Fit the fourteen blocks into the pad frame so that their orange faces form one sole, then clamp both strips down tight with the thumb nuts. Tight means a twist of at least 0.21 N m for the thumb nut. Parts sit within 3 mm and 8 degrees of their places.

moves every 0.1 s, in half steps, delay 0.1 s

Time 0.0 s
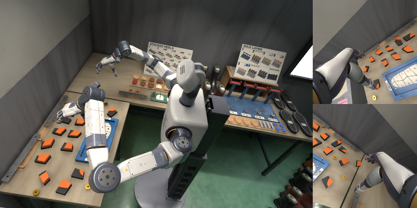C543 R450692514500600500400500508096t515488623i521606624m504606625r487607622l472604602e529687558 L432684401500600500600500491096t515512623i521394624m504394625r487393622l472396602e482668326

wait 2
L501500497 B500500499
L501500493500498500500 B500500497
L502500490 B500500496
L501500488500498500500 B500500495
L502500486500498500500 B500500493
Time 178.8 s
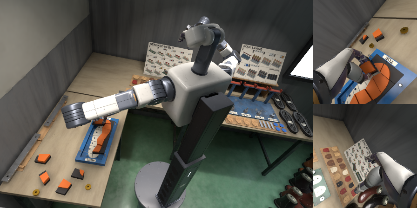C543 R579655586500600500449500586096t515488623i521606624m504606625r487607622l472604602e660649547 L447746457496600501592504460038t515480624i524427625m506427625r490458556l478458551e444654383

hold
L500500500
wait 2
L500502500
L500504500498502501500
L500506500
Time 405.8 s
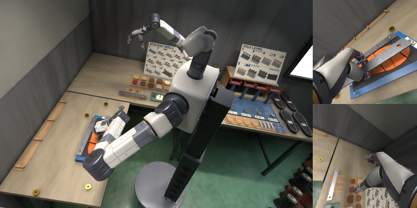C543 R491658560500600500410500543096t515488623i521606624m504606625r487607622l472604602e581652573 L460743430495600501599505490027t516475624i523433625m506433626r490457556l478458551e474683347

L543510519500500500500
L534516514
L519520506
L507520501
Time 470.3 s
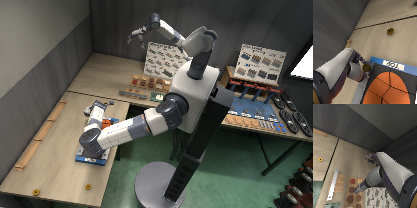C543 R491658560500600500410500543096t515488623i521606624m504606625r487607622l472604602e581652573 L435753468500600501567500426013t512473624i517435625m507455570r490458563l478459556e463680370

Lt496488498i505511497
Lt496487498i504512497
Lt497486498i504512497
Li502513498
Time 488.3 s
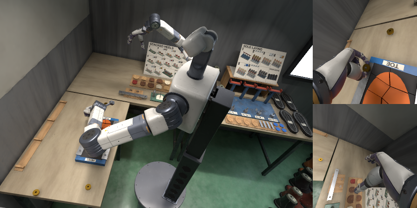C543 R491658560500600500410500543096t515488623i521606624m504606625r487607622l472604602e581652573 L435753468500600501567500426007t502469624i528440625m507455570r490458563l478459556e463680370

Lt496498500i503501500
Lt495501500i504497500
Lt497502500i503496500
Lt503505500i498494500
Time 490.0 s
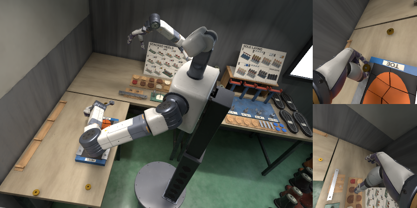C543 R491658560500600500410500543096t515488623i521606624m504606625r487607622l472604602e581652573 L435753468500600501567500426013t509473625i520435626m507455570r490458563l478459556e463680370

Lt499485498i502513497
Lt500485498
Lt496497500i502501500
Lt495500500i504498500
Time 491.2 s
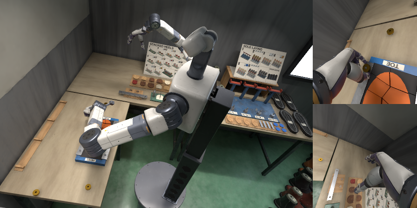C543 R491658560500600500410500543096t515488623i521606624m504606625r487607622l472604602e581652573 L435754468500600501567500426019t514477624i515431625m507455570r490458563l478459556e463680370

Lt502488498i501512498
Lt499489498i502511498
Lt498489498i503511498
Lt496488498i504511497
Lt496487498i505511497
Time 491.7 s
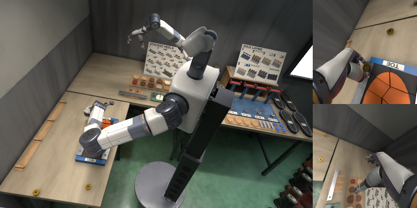C543 R491658560500600500410500543096t515488623i521606624m504606625r487607622l472604602e581652573 L435753468500600501567500426015t513474624i517434626m507455570r490458563l478459556e463680370

Lt495486498i505512497
Lt496485498i504513497
Lt497485498i503513497
Lt498485498i501513497
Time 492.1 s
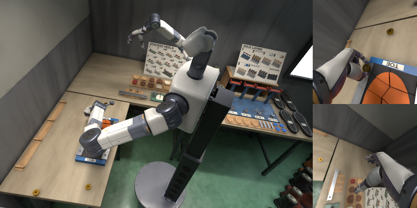C543 R491658560500600500410500543096t515488623i521606624m504606625r487607622l472604602e581652573 L436753468500600501567500426010t506472625i525438625m507455570r490458563l478459556e463680370

L497502499t499485498
Lt494497499i504499500
Lt492500499i505496500
Lt494501499i503495500
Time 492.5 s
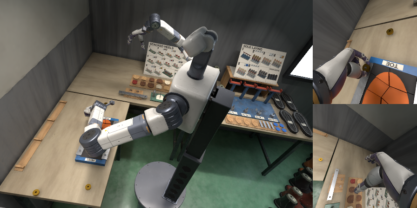C543 R491658560500600500410500543096t515488623i521606624m504606625r487607622l472604602e581652573 L436753468500600501567500426007t500470625i530441625m507455570r490458563l478459556e463680370

Lt503505499i497493500
Lt511508500i489492500
Lt516508500i485493500
Lt513504500i488497500
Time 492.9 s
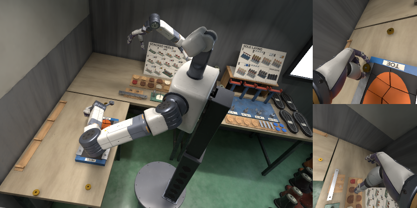C543 R491658560500600500410500543096t515488623i521606624m504606625r487607622l472604602e581652573 L435754468500600501567500426017t505475625i524432625m507455570r490458563l478459556e463680370

Lt508497499i494504499
Lt503490498i499510498
Lt501487498i500512498
Lt498489498i501511498
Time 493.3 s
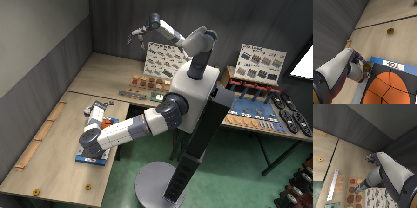C543 R491658560500600500410500543096t515488623i521606624m504606625r487607622l472604602e581652573 L435754468500600501567500426014t515474624i516434624m507455570r490458563l478459556e463680370

Li502510498
Lt497489498i504510498
Lt496489498i505511498
Lt495487498i505511497
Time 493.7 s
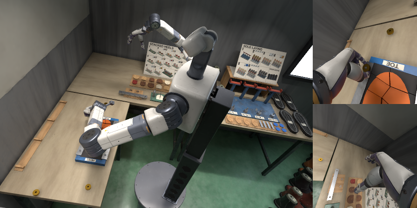C543 R491658560500600500410500543096t515488623i521606624m504606625r487607622l472604602e581652573 L435754468500600501567500426013t513473624i518435625m507455570r490458563l478459556e463680370

Lt495487498i505512497
Lt495486498i504513497
Lt496485498i502513497
Lt497485498i500513497
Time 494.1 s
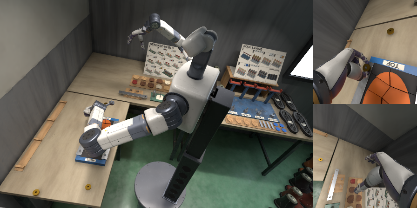C543 R491658560500600500410500543096t515488623i521606624m504606625r487607622l472604602e581652573 L435754468500600501567500426010t507471625i527438626m507455570r490458563l478459556e463680370

Lt492496499i503502500
Lt491499499i504498500
Li504496500
Lt500504499i499494500
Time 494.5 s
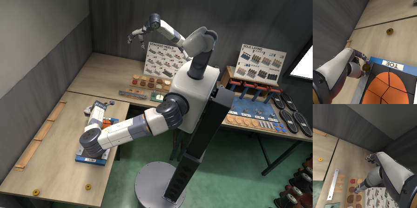C543 R491658560500600500410500543096t515488623i521606624m504606625r487607622l472604602e581652573 L435754468500600501567500426007t497469625i531440625m507455570r490458563l478459556e463680370

L500498500t509507500i492492500
Lt515508500i486492500
Lt515506500i486495500
Lt509500499i491501499
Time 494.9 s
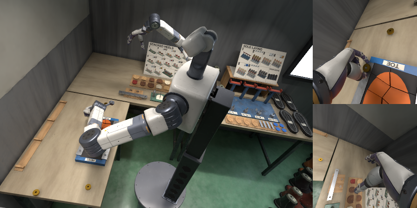C543 R491658560500600500410500543096t515488623i521606624m504606625r487607622l472604602e581652573 L435753468500600501567500426018t509476625i521431625m507455570r490458563l478459556e463680370

Lt504493499i497508499
Lt502488498i501512498
Lt499488498i502512498
Lt498489498
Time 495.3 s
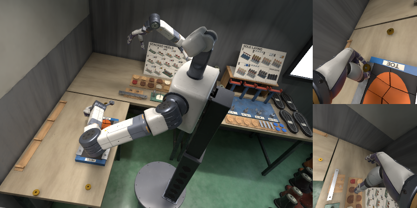C543 R491658560500600500410500543096t515488623i521606624m504606625r487607622l472604602e581652573 L435753468500600501567500426015t514474624i515434625m507455570r490458563l478459556e463680370

Lt498489498i503511498
Lt497488497i504511497
Lt496487498i505512497
Lt495486498i505512497
Lt495486498i504512497
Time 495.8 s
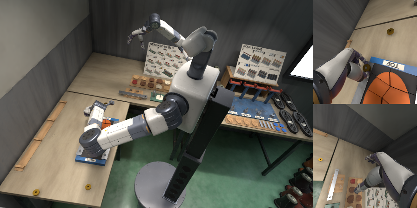C543 R491658560500600500410500543096t515488623i521606624m504606625r487607622l472604602e581652573 L435753468500600501567500426012t510472625i521436625m507455570r490458563l478459556e463680370

Lt496486498i502513497
Lt497485498i501513497
Lt493496499i503503500
Lt492498499i504500500
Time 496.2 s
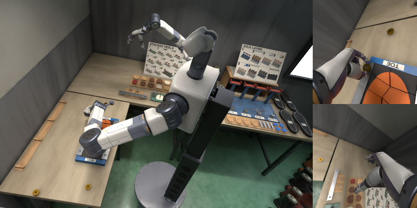C543 R491658560500600500410500543096t515488623i521606624m504606625r487607622l472604602e581652573 L435753468500600501567500426008t505470626i528439626m507455570r490458563l478459556e463680370

Lt492499499i504497500
Lt498502499i502496499
Lt505506500i495493500
Lt513508500i488492500
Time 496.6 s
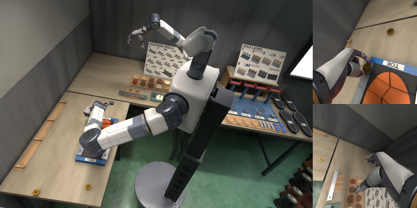C543 R491659560500600500410500543096t515488623i521606624m504606625r487607622l472604602e581652573 L435753468500600501567500426009t497470624i532437625m507455570r490458563l478459556e463680370

Lt516507500i485494500
Lt512503499i489499499
Lt506496499i495505499
Lt502490498i499510499
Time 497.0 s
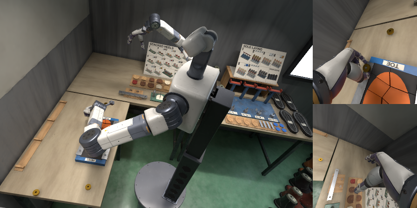C543 R491658560500600500410500543096t515488623i521606624m504606625r487607622l472604602e581652573 L435753468500600501567500426019t514477624i516431625m507455570r490458563l478459556e463680370

Lt501488498i501512498
Lt498489498i502511498
Li503511498
Lt497489498i504511497
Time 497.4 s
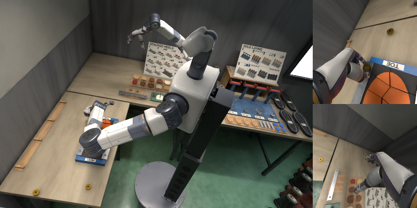C543 R491658560500600500410500543096t515488623i521606624m504606625r487607622l472604602e581652573 L435753468500600501567500426014t513474624i516434625m507455570r490458563l478459556e463680370

Lt496488498i505511497
Lt495487498i505512497
Lt494486498i504512497
Lt496486498i503512497
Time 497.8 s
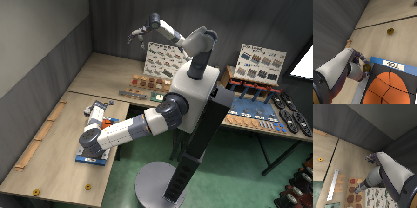C543 R491658560500600500410500543096t515488623i521606624m504606625r487607622l472604602e581652573 L435753468500600501567500426011t508472625i524437625m507455570r490458563l478459556e463680370

Lt497485498i501513497
hold
Lt499490499i500508498
Lt495495499i502502499
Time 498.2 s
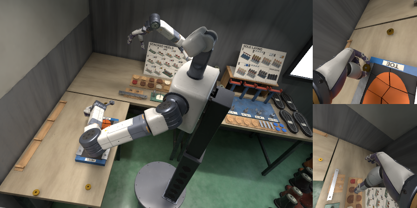C543 R491658560500600500410500543096t515488623i521606624m504606625r487607622l472604602e581652573 L436753468500600501567500426006t503470625i529441625m507455570r490458563l478459556e463680370

Lt492500499i504497500
Lt494501499i503495501
Lt502505499i497492500
Lt511508500i489491500
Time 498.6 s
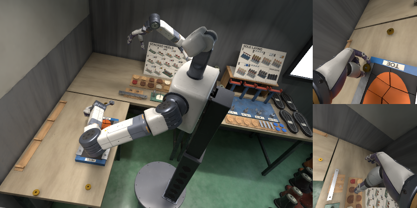C543 R491659560500600500410500543096t515488623i521606624m504606625r487607622l472604602e581652573 L435753468500600501567500426010t498470625i531436625m507455570r490458563l478459556e463680370

Lt515508500i485493500
Lt499499500i501501500
Lt501499500i500500501m500501502r500501501
Lt507501500i494498500m499501504r499500502l500502503
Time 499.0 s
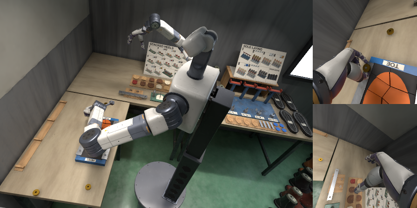C543 R491658560500600500410500543096t515488623i521606624m504606625r487607622l472604602e581652573 L435753468500600501567500426016t505475625i524432626m507455570r490458563l478459556e463680370

Lm499501504r499500502
Lt506505499i495496499r500500502l501501503
L500502500r500501501
Lt500502500
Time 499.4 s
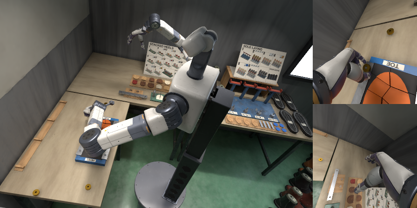C543 R491658560500600500410500543096t515488623i521606624m504606625r487607622l472604602e581652573 L435753468500600501567500426022t515479624i516427625m506456574r490459565l479461559e463680370

Lr500501501
hold
L500502500
hold
L500502500
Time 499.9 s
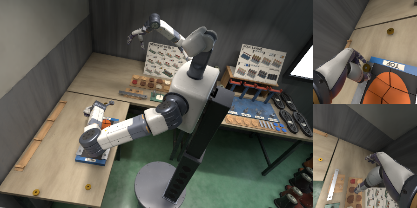C543 R491658560500600500410500543096t515488623i521606624m504606625r487607622l472604602e581652573 L435754468500600501567500426023t515480625i516426625m506456574r490460566l479461560e463681370

L500502500
hold
L500502500
hold
hold
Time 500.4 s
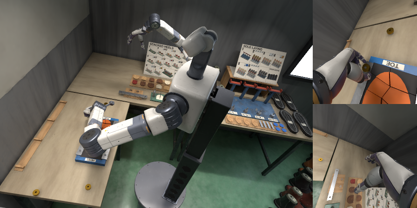C543 R491658560500600500410500543096t515488623i521606624m504606625r487607622l472604602e581652573 L435754468500600501567500426023t515480625i516426625m506456574r490460566l479461560e463681370

hold
L500502500
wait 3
L500498500
hold
L500496500
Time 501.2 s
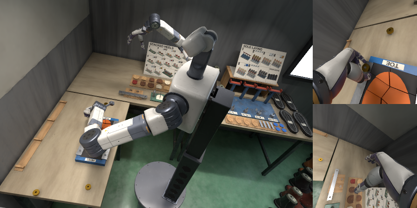C543 R491658560500600500410500543096t515488623i521606624m504606625r487607622l472604602e581652573 L435754468500600501567500426023t515480625i516426625m506456574r490460566l479461560e463681370

L500496500
L500496500
L500496500
hold
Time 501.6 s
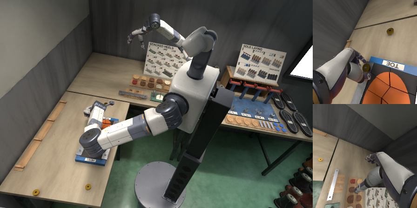C543 R491658560500600500410500543096t515488623i521606624m504606625r487607622l472604602e581652573 L435754468500600501567500426023t515480625i516426625m506456574r490460566l479461560e463680370

hold
hold
Lt500494500i499504501
hold
Lt500494500i500505500
